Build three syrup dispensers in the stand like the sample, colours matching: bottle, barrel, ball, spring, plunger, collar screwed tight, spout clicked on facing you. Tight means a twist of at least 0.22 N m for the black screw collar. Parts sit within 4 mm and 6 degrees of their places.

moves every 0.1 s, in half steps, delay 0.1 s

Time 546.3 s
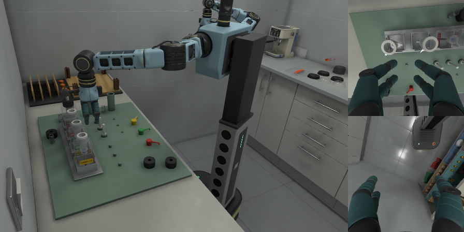C528 R556592704500600500440500420112t519434631i519566631m481566631r481434631e628560704 L428624481500600499447501585034t519525631i519475631m481474631r481525631e504562485

L505528647502388500500
L500528648502386500500
L496528648502388500500e461512513
L492528648502388500500
L486528647502388500500
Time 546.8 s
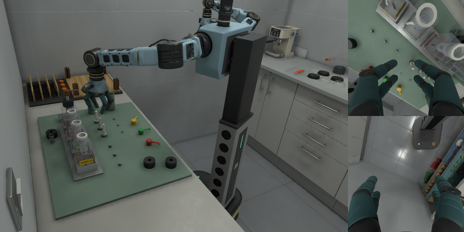C528 R556592704500600500440500420112t519434631i519566631m481566631r481434631e628561704 L427630511500600499403500522034t519525631i519475631m481474631r481525631e498562487

L481528645502386500500
L475528644502386500500
L471528642502386500500
L469530642500388500500
L465532640500388502500
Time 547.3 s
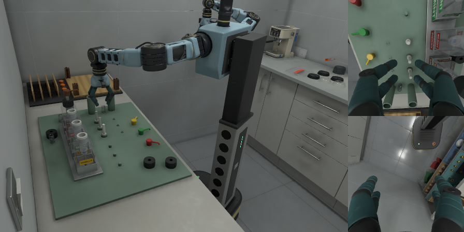C528 R555592704500600500440500420112t519434631i519566631m481566631r481434631e628561704 L422636540501600499415500447034t519525631i519475631m481474631r481525631e482568496

L459534637500388502500
L455538635502386502500
L452542631502386502500
L452546625502390502500e431540611
L455552613500396502500
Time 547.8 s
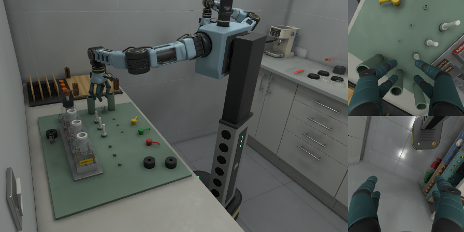C528 R555592704500600500440500420112t519434631i519566631m481566631r481434631e628561704 L412644567501600500477500403034t519525631i519475631m481474631r481525631e466578514

L463554591500410502500
L475554558500434502500
L488544529502458502500
L497528510502478502500
hold
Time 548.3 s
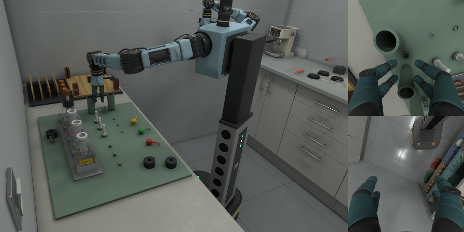C528 R556592704500600500440500420112t519434631i519566631m481566631r481434631e628561704 L407654580501600500522500402034t519525631i519475631m481474631r481525631e461583528

hold
L500500498
hold
hold
hold
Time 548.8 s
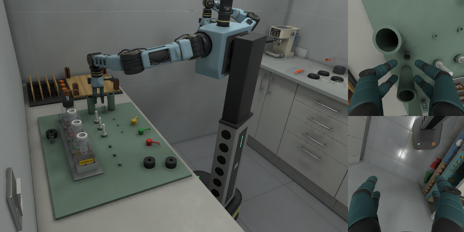C528 R556592704500600500440500420112t519434631i519566631m481566631r481434631e628561704 L407655580501600500523500403034t519525631i519475631m481474631r481525631e461583528

hold
hold
L502498498
L502498496
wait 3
L504514498498502500500
L504530496498504500500
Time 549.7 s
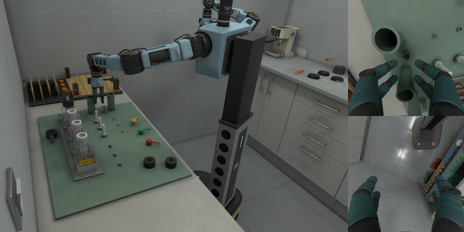C528 R556592704500600500440500420112t519434631i519566631m481566631r481434631e628561704 L407655579501600500523500403034t519525631i519475631m481474631r481525631e461583527

L504546496498506502500
L504552498500506502500
L504548498
L502538498
L502524498
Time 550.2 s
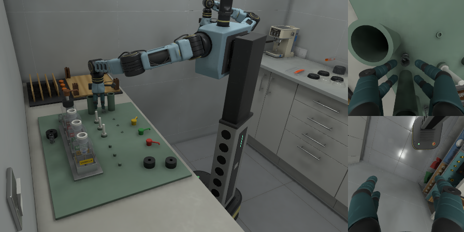C528 R556592704500600500440500420112t519434631i519566631m481566631r481434631e628561704 L407665579500600499520499402034t519525631i519475631m481474631r481525631e461587529

hold
hold
hold
hold
Lt500488500i500512500m500513500r500489500
hold
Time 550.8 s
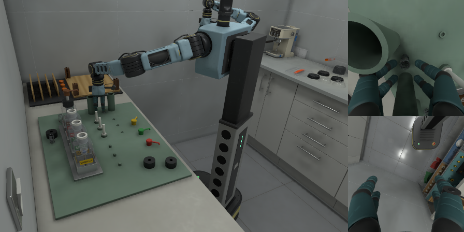C528 R556592704500600500440500420112t519434631i519566631m481566631r481434631e628561704 L407666579500600500520500402030t519523631i519477631m481476632r481523631e461587530

Lt500492500i500508500m500509500r500492501
Lt500497499i500506498m500506498r500495499
Lt500494497i500511496m500508496r500492497
Lt500492496i500514494m500511495r500489495
L502486500
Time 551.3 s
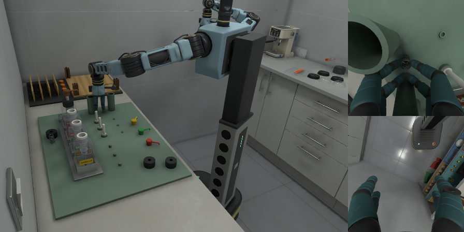C528 R556592704500600500440500420112t519434631i519566631m481566631r481434631e628561704 L407666579500600500520500402015t519515631i519484631m481491629r481510629e461587530

L502462500t500491497i500515494m500507497r500493497
L500428498i500514495
L500394498r500496499
L501374486
L504368468
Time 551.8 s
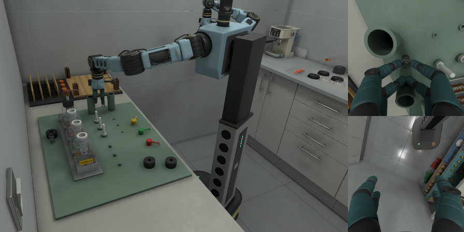C528 R556592704500600500440500420112t519434631i519566631m481566631r481434631e628561704 L408652579500600500520500402015t519515631i519484631m481494628r481507628e461583526

L507386436
L510414400
L512440373
L513456359
L514464353
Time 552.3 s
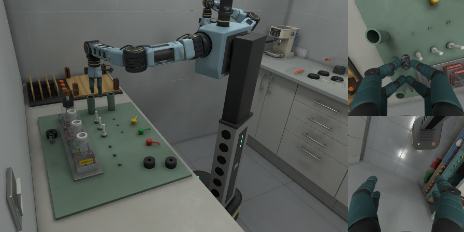C528 R556592704500600500440500420112t519434631i519566631m481566631r481434631e628561704 L409635560499600500520500402015t519515631i519484631m481494628r481507628e468575511

L516468353
L515470355
L515470355
L515468355
L513468355
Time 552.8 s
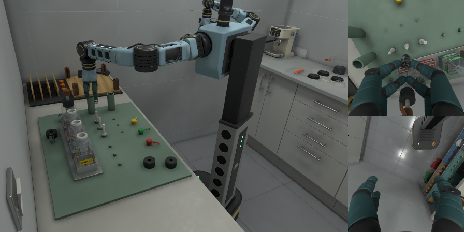C528 R556592704500600500440500420112t519434631i519566631m481566631r481434631e628561704 L411629531500600500520500402015t519515631i519484631m481494628r481507628e480569497

L513468355
L515468355e545488467
L515468355
L515468355
L515470355
